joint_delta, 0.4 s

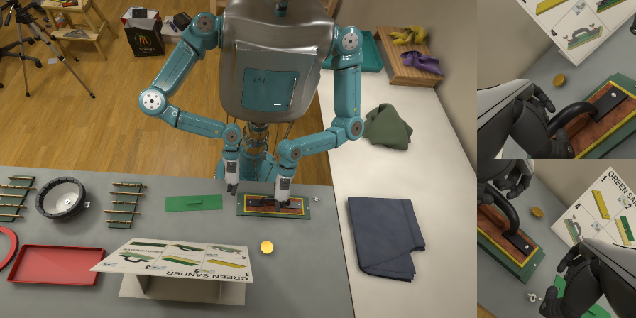R joints 65 36 -97 115 21 -77 91, 429 -115 921, 0 0 -100, 100 0 0, 17, tips 17 25 106, 17 70 108, 6 44 74. L joints 41 18 -62 98 9 -83 62, 481 55 920, 0 0 -100, -100 0 0, 21, tips 17 -22 106, 17 -71 107, 6 -44 74. Torso joints 409. Base. Camera 881 -130 1857, -52 3 -85, -4 100 6

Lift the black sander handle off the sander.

R500500500499500500500501t500500500i500500500m500500500 L495500498494495509502499t500500501i499500501m500500501 B500500500
